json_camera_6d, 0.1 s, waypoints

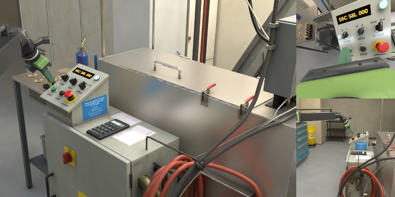R -405 -83 1626, 27 54 79, 75 40 -53, 0. Camera 1687, 1 -92 -39
{"arm": {"position": [-0.405, -0.083, 1.626], "rotation": [0.601, -0.741, 0.300, 0.752, 0.396, -0.527], "gripper": 0.000}}

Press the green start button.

{"arm": {"position": [-0.404, -0.100, 1.619], "rotation": [0.604, -0.734, 0.310, 0.751, 0.394, -0.530], "gripper": 0.000}}
